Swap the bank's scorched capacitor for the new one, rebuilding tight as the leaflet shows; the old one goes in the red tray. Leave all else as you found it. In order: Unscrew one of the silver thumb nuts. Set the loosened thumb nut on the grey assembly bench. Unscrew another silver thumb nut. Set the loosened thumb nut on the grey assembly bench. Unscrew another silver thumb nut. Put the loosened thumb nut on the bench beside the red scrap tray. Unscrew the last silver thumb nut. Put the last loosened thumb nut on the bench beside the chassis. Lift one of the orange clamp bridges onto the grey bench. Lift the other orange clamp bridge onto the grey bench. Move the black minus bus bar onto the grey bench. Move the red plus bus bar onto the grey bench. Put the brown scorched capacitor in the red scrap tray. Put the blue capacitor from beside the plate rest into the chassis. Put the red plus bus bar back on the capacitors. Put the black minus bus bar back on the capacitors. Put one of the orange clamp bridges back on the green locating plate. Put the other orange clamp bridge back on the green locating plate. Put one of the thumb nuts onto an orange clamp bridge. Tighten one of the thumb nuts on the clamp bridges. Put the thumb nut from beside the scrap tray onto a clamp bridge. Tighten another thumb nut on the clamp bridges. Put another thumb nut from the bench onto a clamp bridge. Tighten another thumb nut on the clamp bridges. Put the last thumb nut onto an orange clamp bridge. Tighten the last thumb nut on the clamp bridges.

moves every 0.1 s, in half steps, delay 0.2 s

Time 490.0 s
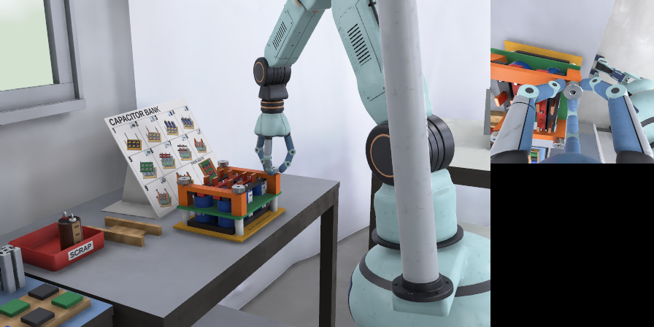C516 R517597568500600500565500424027t500479647i519512646m482511646e548480508

Ri502500500
R500500500500492500500t500500499
R500500500500454500500
R500500500500414500500t500501500
R500500500500396500500
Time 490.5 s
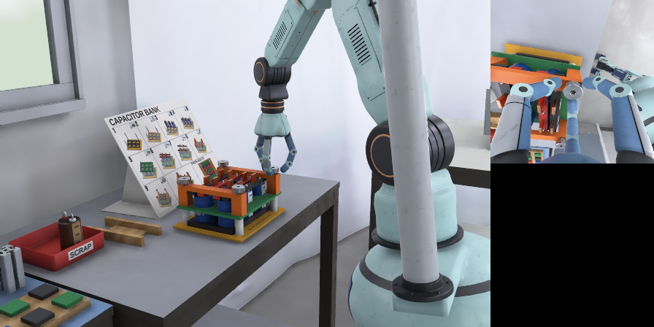C516 R517597568500600500565500424038t500473647i523514646m477513646e548480508

R500500500500394500500
R500500500500392500500
R500500500500394500500
R500500500499394502500
R500500500499392502500
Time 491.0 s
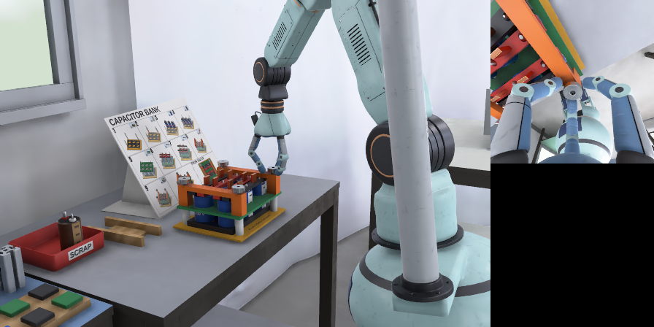C516 R517597568500600500600500508037t500474647i523514646m477513646e548480508

R500500500500392500500
R500500500502392501500
R500500500500392500500
R500500500500394500500
R500500500500392500500
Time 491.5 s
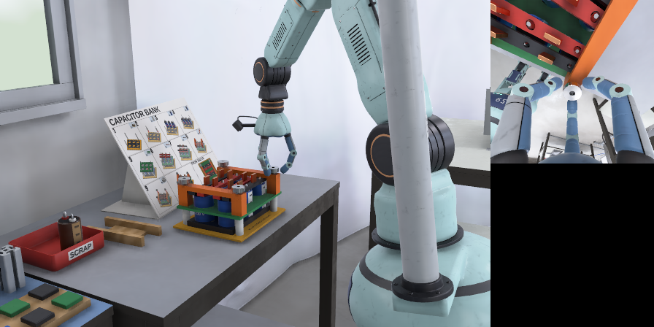C516 R516597568500600500545500589037t500474647i523514646m477513646e548480508

R500500500500392500500
R500500500500394500500
R500500500500394500500
R500500500500392500500
R500500500500392500500t500505500i496498500m504498500
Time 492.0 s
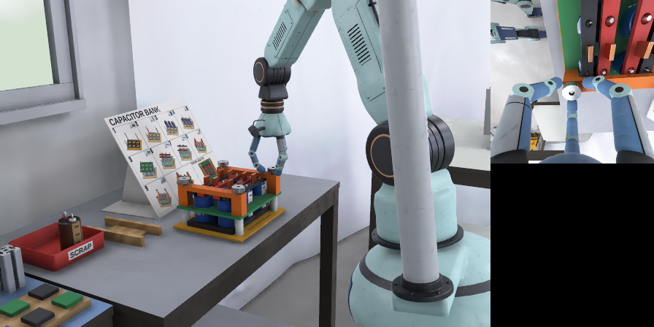C516 R517597568500600500448500585037t500474647i523514646m477513646e548480508

R500500500500394500500
R500500500500400500500t500505500i496498500
R500500500500438500500i496498500m504498500
R500500500500478500500t500500499i496498500m504498500
Ri496497500
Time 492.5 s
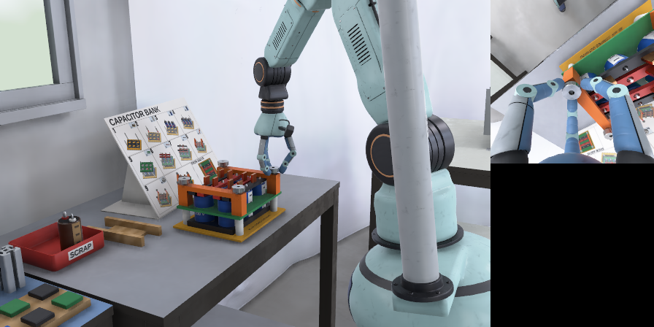C516 R517597568500600500400500502030t500477647i520512646m480512646e548480508

Rt500505498i496497498m504497498
R500500500500508500500t500515495i485491492m515491492
R500500500500546500500t500519492i480488488m520488488
R500500500500586500500
R500500500500604500500t500518491i479488487m520488487
